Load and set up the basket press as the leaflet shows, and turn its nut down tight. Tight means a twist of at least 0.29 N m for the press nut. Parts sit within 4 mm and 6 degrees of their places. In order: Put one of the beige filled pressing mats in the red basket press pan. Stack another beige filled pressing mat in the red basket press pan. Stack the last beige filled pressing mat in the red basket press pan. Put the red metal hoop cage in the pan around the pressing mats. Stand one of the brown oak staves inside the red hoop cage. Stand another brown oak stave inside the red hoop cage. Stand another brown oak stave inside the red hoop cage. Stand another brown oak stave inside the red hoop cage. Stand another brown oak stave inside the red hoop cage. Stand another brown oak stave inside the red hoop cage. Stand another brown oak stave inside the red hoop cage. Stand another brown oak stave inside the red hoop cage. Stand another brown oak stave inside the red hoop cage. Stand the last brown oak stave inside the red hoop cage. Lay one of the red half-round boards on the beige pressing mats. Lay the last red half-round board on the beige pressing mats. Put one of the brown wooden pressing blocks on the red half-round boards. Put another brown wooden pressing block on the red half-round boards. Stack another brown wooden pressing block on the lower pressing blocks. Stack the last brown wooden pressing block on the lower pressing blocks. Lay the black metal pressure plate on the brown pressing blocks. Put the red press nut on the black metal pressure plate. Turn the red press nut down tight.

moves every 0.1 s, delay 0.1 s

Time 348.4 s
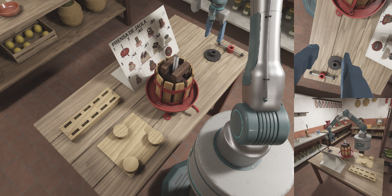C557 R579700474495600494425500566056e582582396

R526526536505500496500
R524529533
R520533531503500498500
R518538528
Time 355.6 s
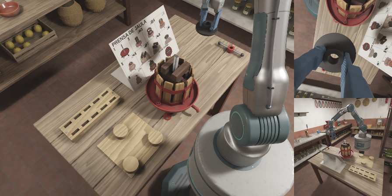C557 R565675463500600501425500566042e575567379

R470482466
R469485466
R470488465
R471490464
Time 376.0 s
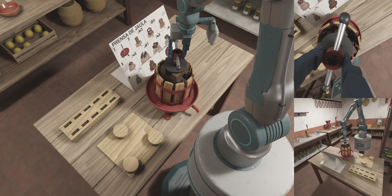C557 R538680417500600500600500496041e567554351

R500500494500519500500
R499500494500519500500
R499500495500519500500
R499500495500519501500
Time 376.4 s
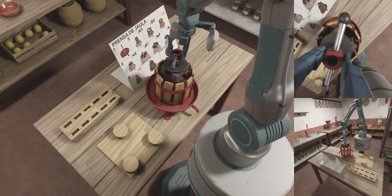C557 R537680415500600500594500467041e567553350

R499500495500519501500
R499500495500519501500
R499500495500519500500
R499500495500518500500
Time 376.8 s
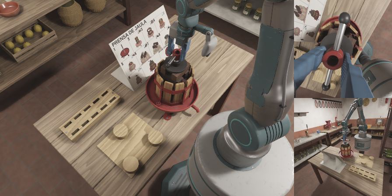C557 R537680414500600500581500442041e567553349

R498500496500518501500
R498500496500519501500
R498500496500519501500
R498500496500519501500
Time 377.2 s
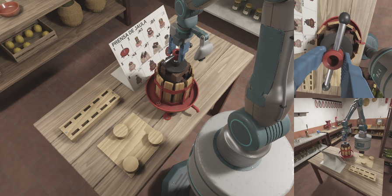C557 R536680413500600500562500422041e567553349

R498500496500519501500
R498500496500519500500
R497500497500519500500
R497500497500519501500
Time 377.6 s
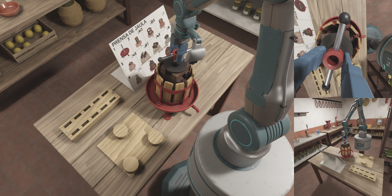C557 R534681412500600500537500407041e567553349

R497500497500519501500
R497500497500519500500
R497500498500519500500
R497500498500519500500
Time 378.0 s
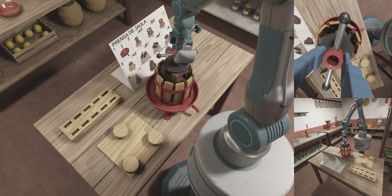C557 R533681412500600500510500400041e566553349

R497500499500519501500
R497500499500519501500
R497500499500519500500
R497500499500519500500
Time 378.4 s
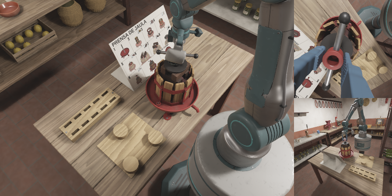C557 R531681412500600500481500402041e566553349

R497500499500519500500
R497500500500519501500
R497500500500519501500
R498500500500519500500
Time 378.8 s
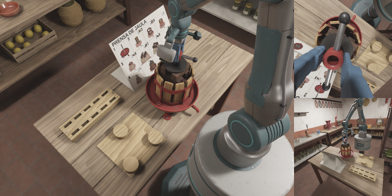C557 R530681413500600500454500411041e565553350

R498500500500519500500
R498500500500519500500
R498500501500519500500
R498500501500519501500
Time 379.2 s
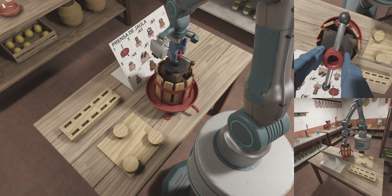C557 R529681414500600500431500428041e564554350

R498500501500519501500
R498500501500519500500
R498500501500519500500
R498500501500519501500
